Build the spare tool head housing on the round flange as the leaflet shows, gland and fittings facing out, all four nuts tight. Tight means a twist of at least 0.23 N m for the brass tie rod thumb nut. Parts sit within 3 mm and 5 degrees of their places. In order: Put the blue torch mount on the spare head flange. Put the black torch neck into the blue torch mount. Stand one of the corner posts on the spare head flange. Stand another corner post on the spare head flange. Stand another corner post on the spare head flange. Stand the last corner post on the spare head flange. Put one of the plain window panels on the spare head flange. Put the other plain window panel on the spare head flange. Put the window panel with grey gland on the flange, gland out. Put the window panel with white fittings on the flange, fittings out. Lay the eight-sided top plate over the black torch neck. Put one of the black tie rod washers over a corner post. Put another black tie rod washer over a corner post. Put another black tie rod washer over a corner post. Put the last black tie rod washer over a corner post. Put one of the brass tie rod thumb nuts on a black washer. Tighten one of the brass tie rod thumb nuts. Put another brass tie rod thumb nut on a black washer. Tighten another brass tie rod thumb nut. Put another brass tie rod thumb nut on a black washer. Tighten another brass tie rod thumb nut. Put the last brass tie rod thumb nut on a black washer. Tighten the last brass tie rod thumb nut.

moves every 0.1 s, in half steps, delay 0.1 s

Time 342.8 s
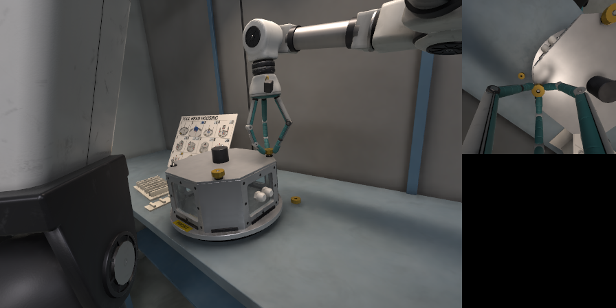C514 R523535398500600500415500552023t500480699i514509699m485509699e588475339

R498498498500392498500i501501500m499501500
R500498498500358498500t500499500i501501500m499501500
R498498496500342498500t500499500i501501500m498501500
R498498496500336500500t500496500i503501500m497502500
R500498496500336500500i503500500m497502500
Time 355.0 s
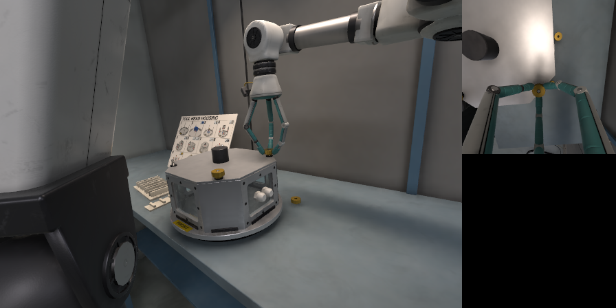C514 R524536398500600499600500506023t500482698i516508699m484509699e589470339

R498496496502664500500e502498494
R498498496502664500500
R498498496500664500500
R496498496500662500500
R496498498500662500500
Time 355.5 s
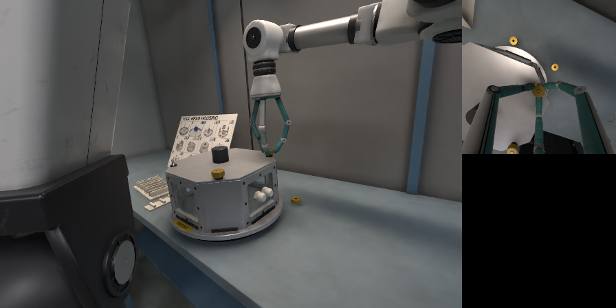C514 R524536398500600500552500415023t500482698i516508699m484509699e589471339

R496496498500662500500
R496498498500662500500
R496498498500662500500
R496498498500662500500t500520493i471487488
R496498498500662500500
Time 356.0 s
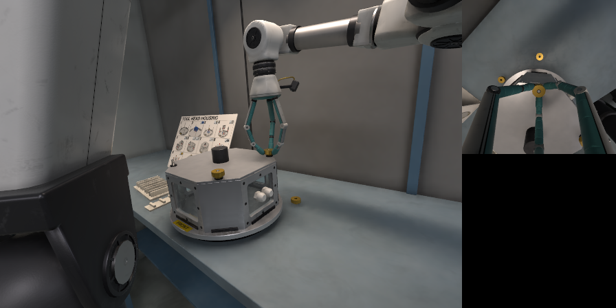C514 R523536398500600500440500420023t500482698i516508699m484509699e589473339

R496498500500662500500
R496496500500662500500e500504498
R496498500500664500500
R496498500500656498500
R496498500500616500500
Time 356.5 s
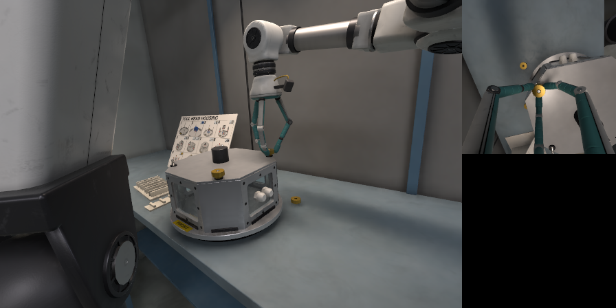C514 R523536398500600500400500505023t500482698i516508699m484509699e588474339

hold
Rm526486489
R498496500500510500500
hold
hold
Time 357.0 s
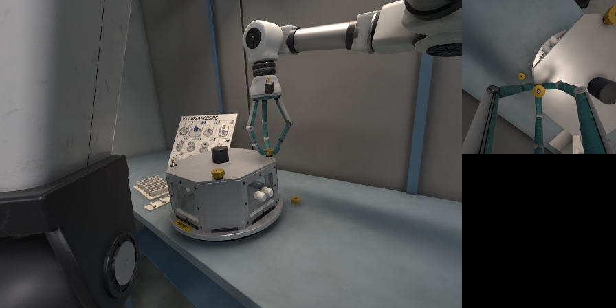C514 R523536398500600500415500552023t500482698i516508699m484509699e588475339

hold
R496496500500492500500t500515495i478490491m520489492
R496496500500476500500t500505499i492497498m507496498
R496496500500436500500t500499500i501500500m499500500
R496498498502392500500t500499500i501500500m499501500
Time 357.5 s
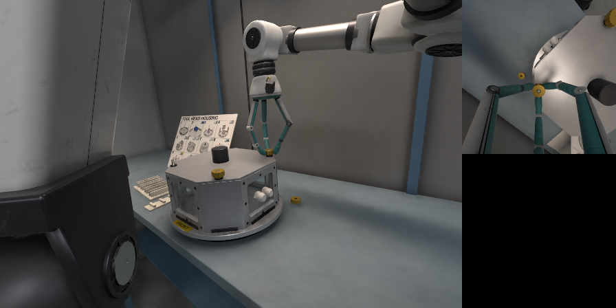C514 R523536398500600499412500548025t500481699i516509699m483509699e588475339

R498498498502360500500t500499500i502501500m499502500
R498498496500344500500t500499500i502501500m499502500
R498498496500338500500t500498499i503502500m497502500
R498498496500336500500i502501500
R500498496500334500500t500499500i502501500m498501500e508486492
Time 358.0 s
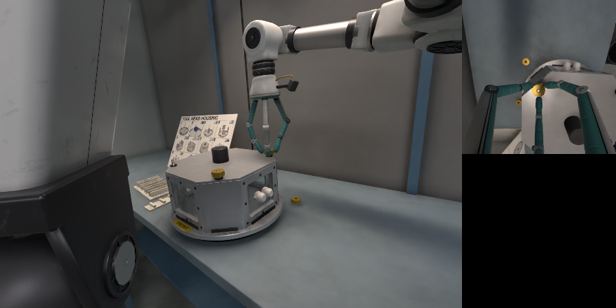C514 R523536398500600500409500458032t500477698i520511699m480511699e588474339

R500496496500334500500t500499501i502501500
R500496498500334500500t500499501m499501500
R498498498500334500500i501501500
R498498498500334500500t500499500m499501500
R498498498502334500500
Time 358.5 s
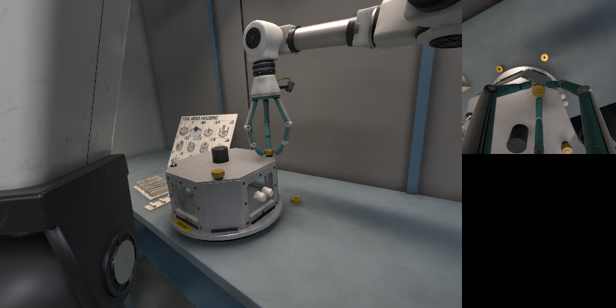C514 R523536398500600499497499400037t500475699i522512700m479513699e589472339

R498496498500334500500
R498498498500336500500e508484494
R498498498500336500500
R500498500500336500500
R500496500500334500500
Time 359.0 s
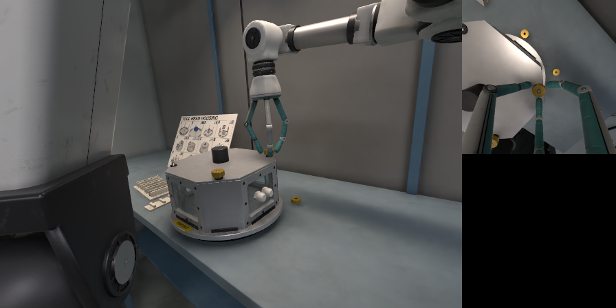C514 R524536398500600500588499452038t500475699i522513700m478513699e589470339

R498498500500334500500
R498498500500334500500
R496498500500334500500
R498496498500334500500
R498496498500334500500
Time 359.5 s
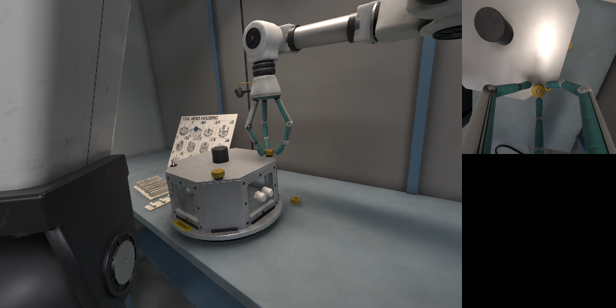C514 R524536398500600500582500557038t500475699i522513700m478513699e589469339

R498498498498336500500
R496498498498336500500
R496498498498334500500
R496498498500342500500
R496496498500384500500e504492496
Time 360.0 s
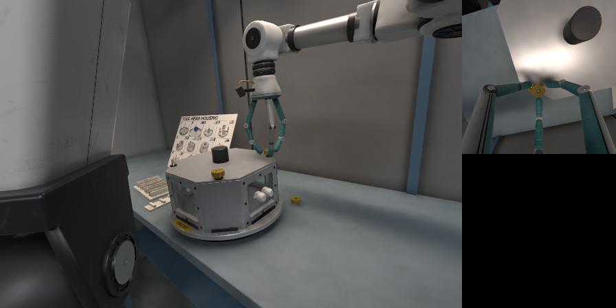C514 R523536398500600499476501597038t500475699i522513700m478513699e589468340

R496496498500432500500
hold
hold
hold
hold
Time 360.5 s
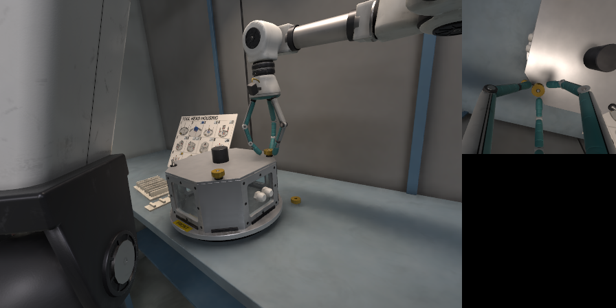C514 R523536398500600499448501586038t500475699i522513700m478513699e589468340

R498498496t500502500i498499500m502499500
R498498496502502500500t500504500i496498500m503498500
R498498496502504500500t500504500i496498500m503498500
R498498498502508500500t500504500i496498500m503498500
R498498498500520500500t500504500i496497500m503498500
R498498498500540500500t500499500i496497500m503498500
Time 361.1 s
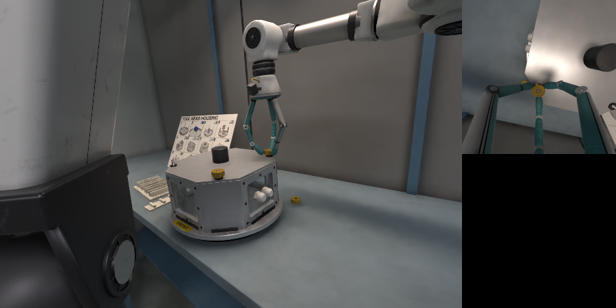C514 R523536398500600500451500587028t500479699i517510700m482511699e590467339

R498498498500574500500t500499500i499500500m504498500
R500498498500608500500t500506498i492497497m506496498
R500498498500632500500t500517495i481490492m517489493
R500498498500644500500t500519494i477487491m520486491
R500496498500650500500e504500494
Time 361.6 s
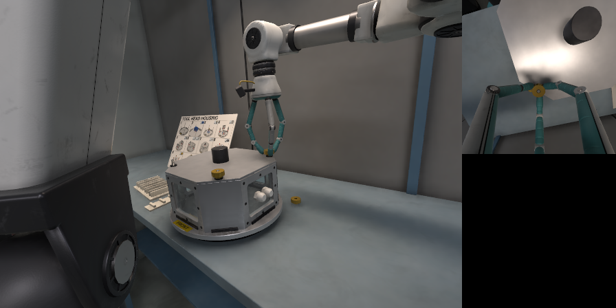C514 R523536398500600500507500600024t500480699i515508699m485510699e590468339

R500496498500652500500
R500496496502652500500
R500496496502652500500t500520493i475488489m521483490
R498496496500652500500
R498496496500646500500t500522493i472486488m524481489
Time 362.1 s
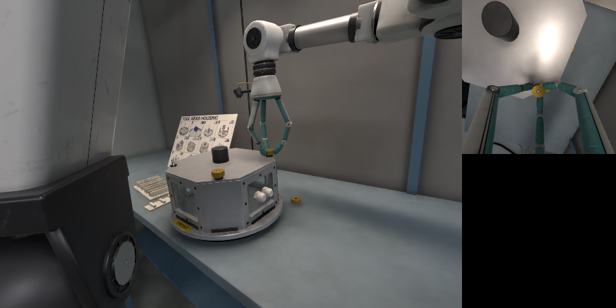C514 R524536398500600500588500547023t500481699i515507699m486511699e590469339

R498496496500622500500t500524491i469485486m526479487
R498496496500592500500
R498496496500568500500
R498496496500556500500
R498496496500552500500
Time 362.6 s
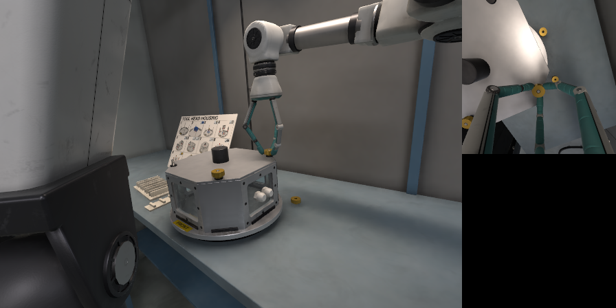C514 R524536398500600500597500474023t500481698i515507699m486511699e590470339

R496496496500550500500
R496496496500550500500
R496496496500550500500
R496496496500550500500m526478486
R496496496500550500500
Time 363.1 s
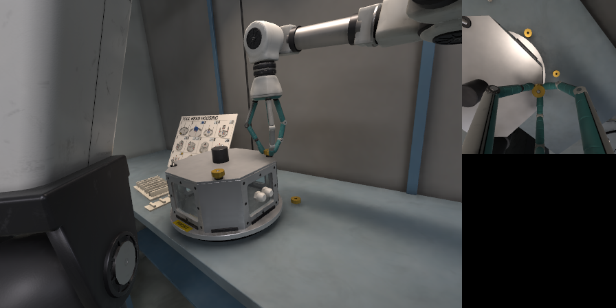C514 R524536398500600500583500444023t500481698i515508699m486511699e589471339

R496496496500550500500e504496494
R496496496500550500500
R496496496500550500500
R496496496500550500500i469486486m525477487
R496496496500550500500
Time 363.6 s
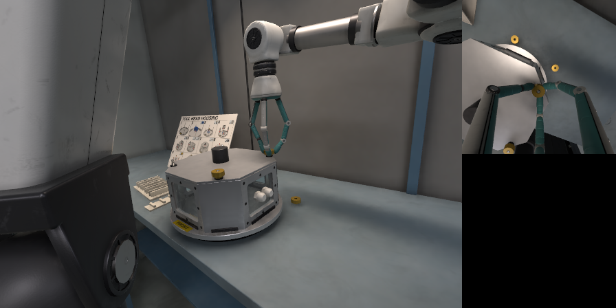C514 R524536398500600500562500421023t500481698i515507699m486511699e589471339

R496496496500550500500
R496496496500550500500
R496496496500554500500
R496496496500580500500
R494496498500604500500
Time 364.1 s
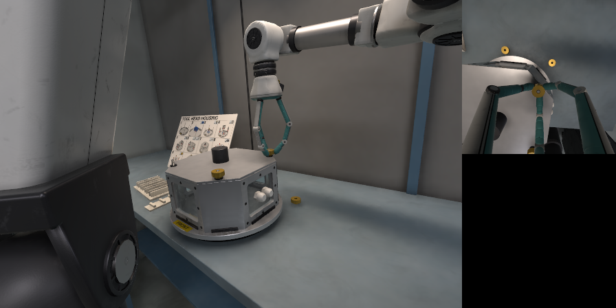C514 R524536397500600500526500403022t500481698i514508699m486510699e589472339

R494496498500602500500
R494496498502586500500
R496496498502566500500
R496494498502556500500
R496496498500552500500
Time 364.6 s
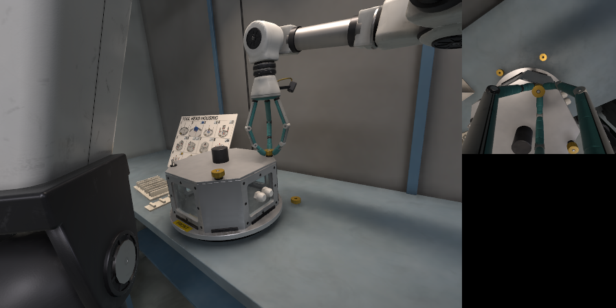C514 R524536397500600500473500404022t500481698i515507699m486510699e589473339

R496496498500552500500i469487486m525476486
R496496498500562500500e502496498
R496494498500572500500
R496494500500580500500
R496496500500582500500
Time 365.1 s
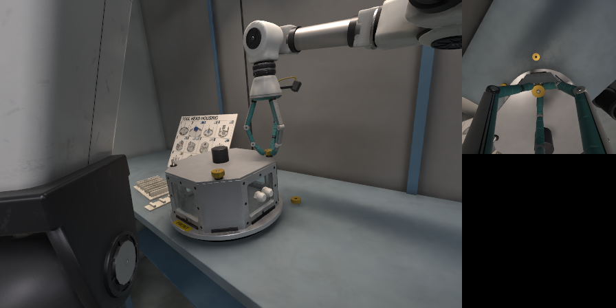C514 R523536397500600500438500422022t500481698i515507699m486511699e589473339

R496496500500584500500i467490486m523474486
R496496498500586500500m521472486
R496494498500586500500i466492487m520471487
R496494500500586500500i466493487
R496494500500586500500i465495487m519469487
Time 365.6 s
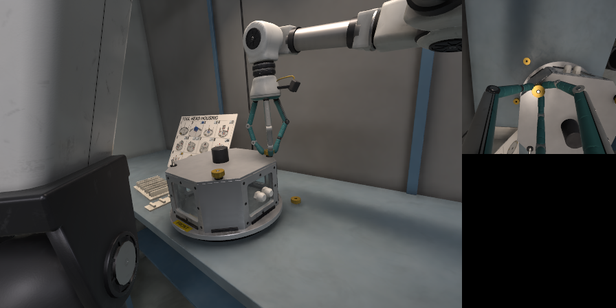C514 R523536397500600500406500466022t500481698i516504699m489513698e589474339

R496496500500586500500i465497487
R498496500502588500500i465499487m517467486
R498496500502588500500i464500487m516465486
R498494500500588500500
R498494504502584500500t501524491i466505488m515462486
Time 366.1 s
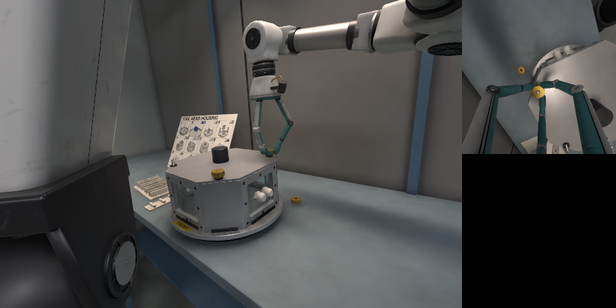C514 R523536397500600500402500522021t500482698i514500698m490515698e588475339

R500494506500562500500t501524491i468508489
R500494506502538500500i468511489
hold
hold
hold
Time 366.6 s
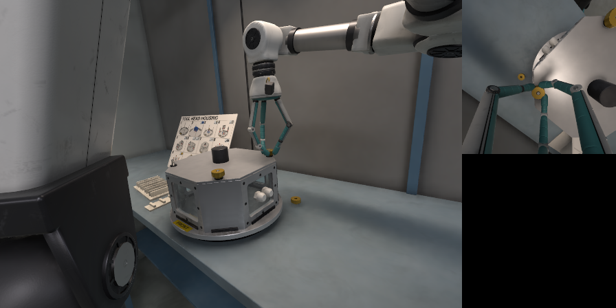C514 R523536397500600500415500552020t500483697i513498697m495518697e588476339

hold
Rt501517494i476503492m512471490
R498492506t500506498i492501498m504492498
R498488506t500499500i500501500m500501500
R498484504i500502500m498501500
R498478502t500499500i500503500m497501500
R498476500t500499499i499503499m496501500
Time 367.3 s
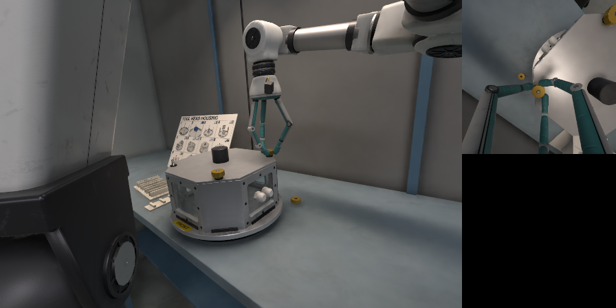C514 R523536398500600500415500553026t500480698i518496698m495519697e588476339

R498476498t500495500i502507500m492501501
R498480498t500490501i509513500m487499501
Rt500493502i508513502m487497502
Rm491496501
Ri500504501m495497501
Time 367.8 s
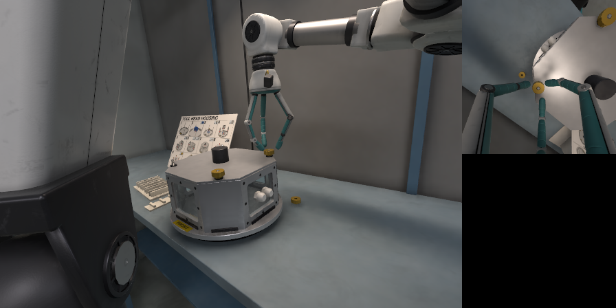C514 R523532398500600500415500553043t500471699i525510699m480518699e588475339

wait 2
R500498498m499499500
R500500498
R500506498498500500500
R500514496
R498518496
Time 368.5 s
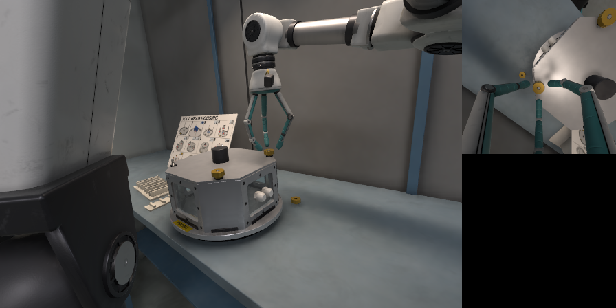C514 R523532398500600500415500553045t500471699i525514700m475514700e588475339

R498520498
hold
hold
hold
hold
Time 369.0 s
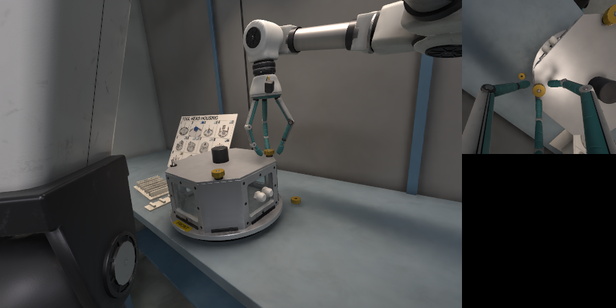C514 R523535398500600499415500553045t500471699i525514700m475514700e588476339

hold
R496498498502492500500i499500500m501499500e506490494
R496498498502478500500t500507499i491495498m509495498
R496498498502440500500t500502500i498499500m502499500
R496498498500402500500t500505499i494497499m506497499
R496498498500372498500t500499501i502501501m498502501
